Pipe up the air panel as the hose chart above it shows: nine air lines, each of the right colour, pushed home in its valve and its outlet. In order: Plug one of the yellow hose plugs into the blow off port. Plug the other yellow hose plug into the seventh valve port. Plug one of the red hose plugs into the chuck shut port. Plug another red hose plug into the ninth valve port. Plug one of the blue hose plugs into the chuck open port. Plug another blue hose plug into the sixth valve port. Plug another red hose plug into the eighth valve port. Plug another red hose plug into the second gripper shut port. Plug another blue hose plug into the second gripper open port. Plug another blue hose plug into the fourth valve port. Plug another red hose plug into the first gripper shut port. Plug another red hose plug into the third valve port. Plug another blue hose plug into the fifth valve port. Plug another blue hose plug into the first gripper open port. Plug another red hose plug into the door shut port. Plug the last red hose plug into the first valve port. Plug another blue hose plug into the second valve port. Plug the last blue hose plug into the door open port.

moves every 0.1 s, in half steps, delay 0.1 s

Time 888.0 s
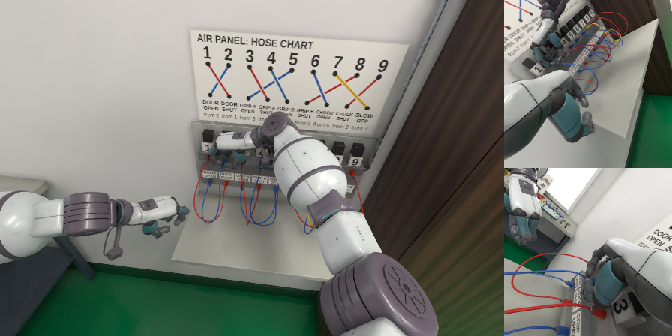C539 R481624406473593526408467522000t525544634i531570635m509556578e547592284 L444651359508596525425523438003t524458633i526424636m509445593e308603300

hold
hold
Rt501517491i500484490
Rt501513493i499486492
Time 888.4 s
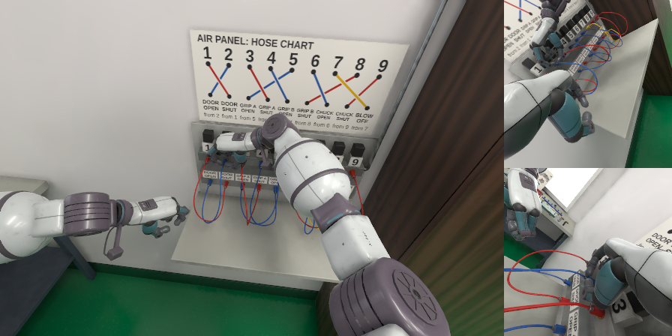C539 R481623406474592530408467522000t525544635i531570635m509556578e550593282 L444651359508596525425523438003t524458633i526424636m509445593e308603300

R505498506t500505498i500495498
R504498504t500499500i503499499
R504500502i504500499
R500500496i502501499
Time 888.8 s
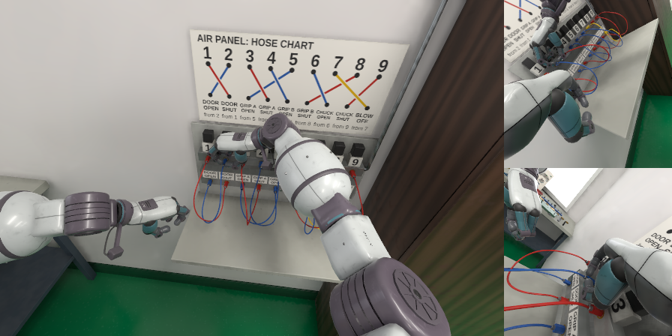C539 R481623407474592531408467522000t526543635i529571636m509556578e550593282 L444651359508596525425522438003t524458633i526424636m509445593e308603300

R497502488496500500500t500499500i501501499
R496502482492498501500t500496500i500503500
R498502480490496501500t500495500i500504500
R498500480490496501500t500497499i499503500m500499504
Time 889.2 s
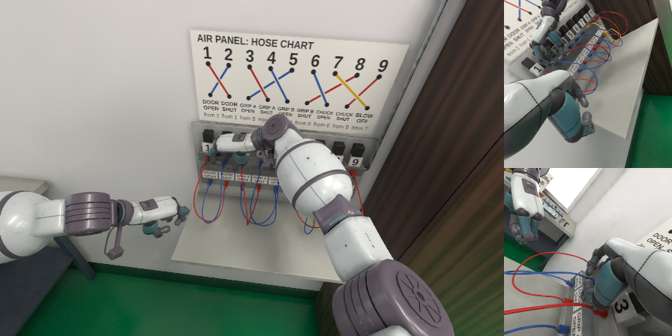C539 R481624404473592527408467522004t525541635i531573635m509556578e551593281 L444651359508596525425522438003t524458633i526424636m509445593e308603300

R499500488t500500499i498502500m500499507
R500500496t499502499m500500507
R500500500498500500500i498501500m500500507
Ri498500500m500500507
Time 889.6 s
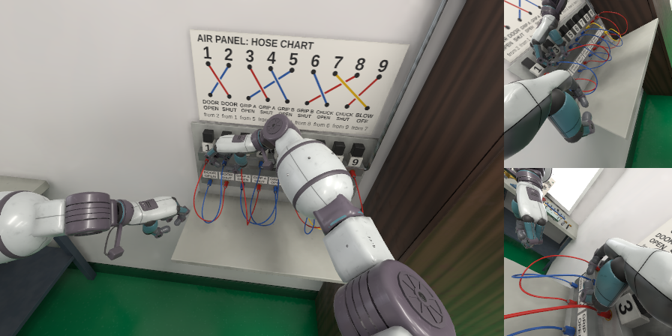C539 R481624402473593524408467522006t525540634i529575635m509556585e551593281 L444651359508596525425522438003t524458633i526424636m509445593e308603300

Ri498500500m500499506
Rt500502500i499499500m500499505
Rt500505500i500495500
hold
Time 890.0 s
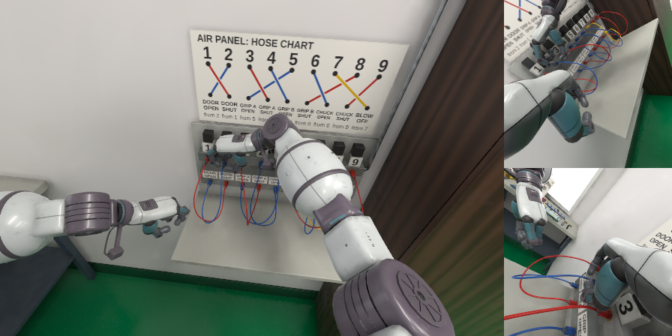C539 R481624402473593523408467522004t524541633i527575635m509554592e551593281 L444651359508596525425522438003t524458633i526424636m509445593e308603300

Rt500504500i500495500
Rt500504500i500495500
Ri501495500
Rt500504500i501495500
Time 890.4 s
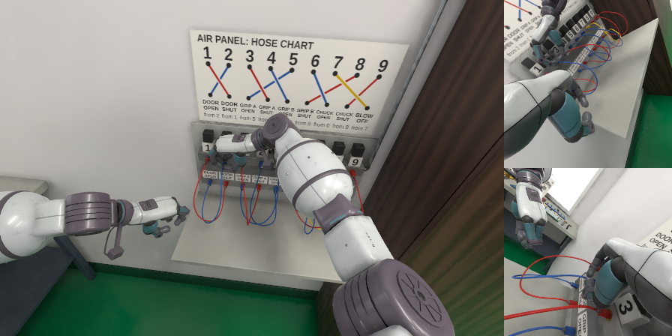C539 R481624402473593523408467522000t524546634i527569635m509554593e551593281 L444651359508596525425522438003t524458633i526424636m509445593e308603300

Rt500504500i501496500
Rt500504499i501495499
Rt500505499
Rt500503498i500497498m500500499
Rt500506496i500494496m500500497
R500500502t501509494i501491494m500499496
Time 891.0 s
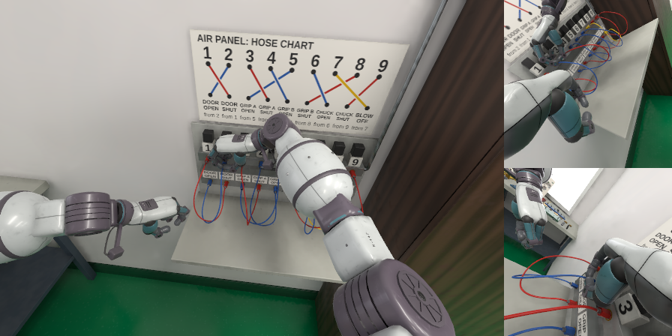C539 R481624402473593523408467522000t524548635i528566637m509554593e551593281 L444651359508596525425522438003t524458633i526424636m509445593e308603300

R501500508t501510495m500499496
R502500514m500500496
R502500518i502491495m500500496
R505500524m500500496
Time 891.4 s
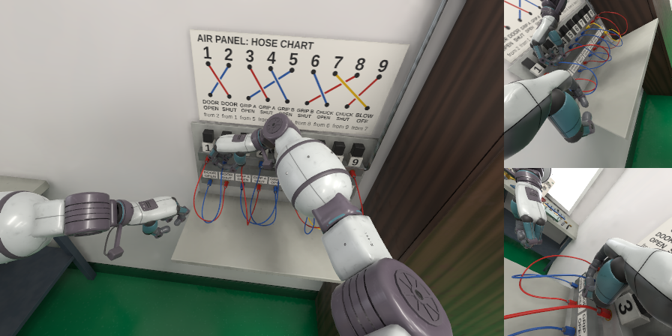C539 R481624402472593523408467522000t525548634i528565636m509554588e550592282 L444651358508596525425522438003t524458633i526424636m509445593e308603300

R507500527m500500496
R509502529m500500496
R507502527m500500496
Rm500500496
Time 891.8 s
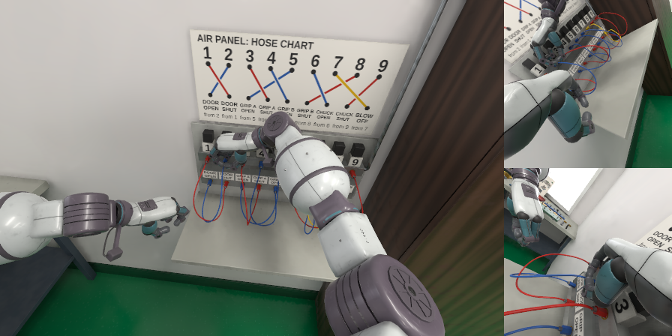C539 R481623404472593523408467522000t526548634i529565636m509554583e548592283 L444650358508596525425523438003t524458633i526424636m509445593e308603300

Rm500501497
hold
Rm500501499
R504504520t499505497i500498497m500500503
R504504518t498495500i498508499m500500507
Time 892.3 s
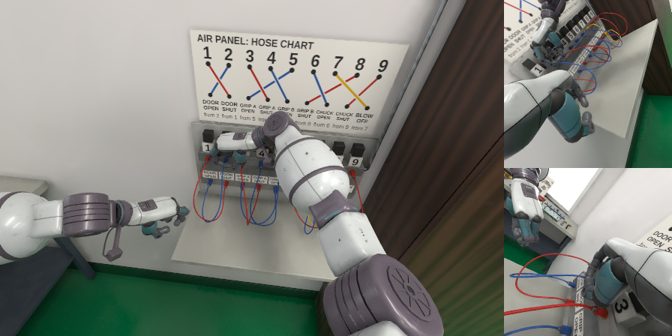C539 R481623404472593523408467522000t526548634i529565636m509555579e548592283 L444650358508596525425523438003t524458633i526424636m509445593e308603300

R504504514t498488500i497516500m500500507
R503502506t497487501i497516501m500500508
R502498500t498488501i497517503m500500507
R499496490t499495500i499505500m500500506
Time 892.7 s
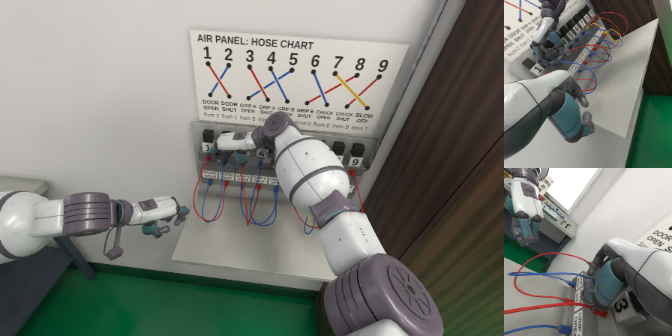C539 R481624405473593523408467522006t525539633i526577635m509555587e548592283 L444651359508596525425522438003t524458633i526424636m509445593e308603300

R502488486t499496500e515492492
R506478481i500498500
R507468473
R504470459t501500500
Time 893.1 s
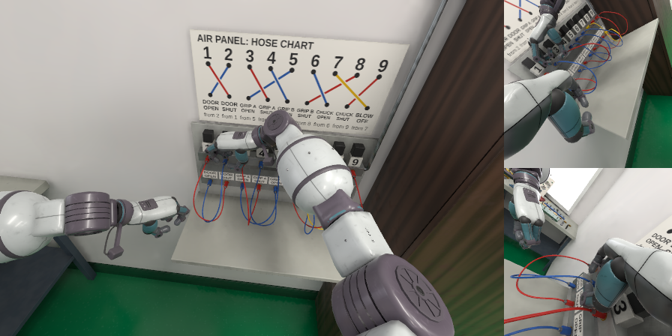C539 R481621403473593523408468522014t524534633i526582635m509555593e551590282 L444651359508596525425523438003t524458633i526424636m509445593e308603300

R499472438t500501500
R493478416t500502500e569508448
R491490396e576512437
R490496388e575514431
